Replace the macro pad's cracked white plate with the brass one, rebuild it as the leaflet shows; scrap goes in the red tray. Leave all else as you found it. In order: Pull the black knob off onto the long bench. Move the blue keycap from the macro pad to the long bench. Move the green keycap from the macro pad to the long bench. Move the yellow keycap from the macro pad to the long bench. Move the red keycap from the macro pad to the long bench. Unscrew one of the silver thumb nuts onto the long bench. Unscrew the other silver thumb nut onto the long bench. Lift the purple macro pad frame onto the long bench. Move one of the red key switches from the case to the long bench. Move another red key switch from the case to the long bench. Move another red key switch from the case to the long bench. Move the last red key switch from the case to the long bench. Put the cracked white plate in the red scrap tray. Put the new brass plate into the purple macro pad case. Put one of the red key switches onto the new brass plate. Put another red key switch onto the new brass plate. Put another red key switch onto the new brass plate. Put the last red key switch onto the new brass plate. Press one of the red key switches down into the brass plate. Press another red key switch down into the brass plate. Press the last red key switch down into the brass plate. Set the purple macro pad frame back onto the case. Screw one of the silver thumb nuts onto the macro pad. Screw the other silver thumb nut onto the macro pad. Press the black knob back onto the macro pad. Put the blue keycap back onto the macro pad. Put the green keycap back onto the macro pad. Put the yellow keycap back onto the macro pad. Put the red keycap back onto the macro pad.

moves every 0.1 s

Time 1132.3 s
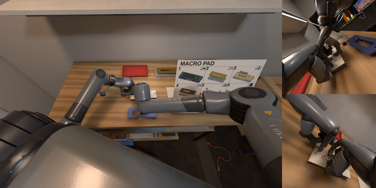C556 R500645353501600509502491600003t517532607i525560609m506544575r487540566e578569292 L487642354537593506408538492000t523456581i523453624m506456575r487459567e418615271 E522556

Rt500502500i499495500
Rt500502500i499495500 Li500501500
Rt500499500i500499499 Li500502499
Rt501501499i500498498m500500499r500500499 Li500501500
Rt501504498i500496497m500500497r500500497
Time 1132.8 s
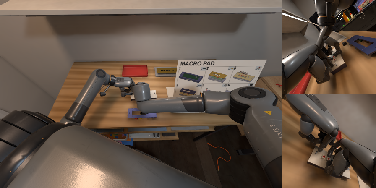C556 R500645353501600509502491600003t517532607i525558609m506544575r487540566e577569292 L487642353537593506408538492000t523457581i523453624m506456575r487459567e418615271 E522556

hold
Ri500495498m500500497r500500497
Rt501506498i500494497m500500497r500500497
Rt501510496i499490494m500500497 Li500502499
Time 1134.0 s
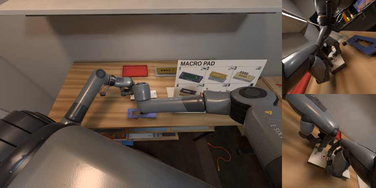C556 R500645352501600509502491600002t517533608i525558610m506544564r487541557e578569291 L487642353537593506408538492000t523457581i523453624m506456575r487459567e418615270 E522556

R500493500
hold
R500500501
hold
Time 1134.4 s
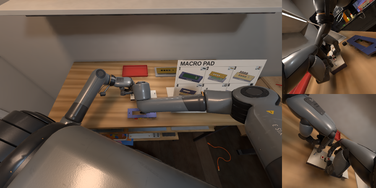C556 R500643352501600509502491600002t517533608i525558610m506545564r487542557e578568292 L487642353537593506408538492000t523456581i524453624m506456575r487459567e418615271 E522556

hold
Rt503512494i499486491r500501500 L499499499
R500500500t502510495i499488493 L496493499
R500496500t502508496i499490494 L486490499
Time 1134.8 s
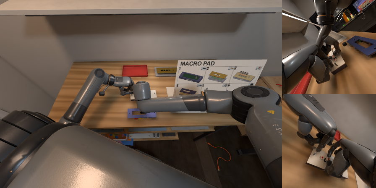C556 R500643352501600509502491600002t517532608i525557610m506545564r486543556e578568291 L486641353537593506408537492000t523456581i523453624m506456575r487459567e417614270 E522556

R499491502t502507496i500491494 L475491498
R499492509i500492495 L469494498i500501500
R498495517t501506497i499493496 L468497500
R498497521 L473498501i500501500
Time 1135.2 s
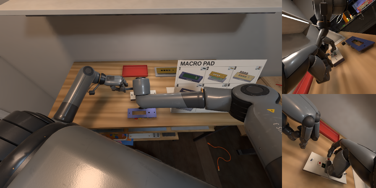C556 R499640357501600509502491600003t517532608i525557609m506545564r486543556e577567292 L473638353537593506408537492000t523456581i523453624m506456575r487459567e413612268 E522556

R499499522i499494496 L478498501i500499500
R499499522t501506498e489497505 L484498500
R499500522i500494497e488497505 L489499499
R498503521t502505498
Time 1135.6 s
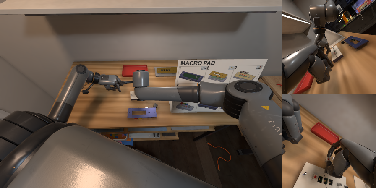C556 R499639366501600509502491600003t517531608i525557609m506545564r486543556e572565294 L467636352537593506408537492000t523457581i523453624m506456575r487459567e410610267 E522556

R498506521i500495497 L499500500
R499509519
R500510518t501506497 L500500500
R499511512
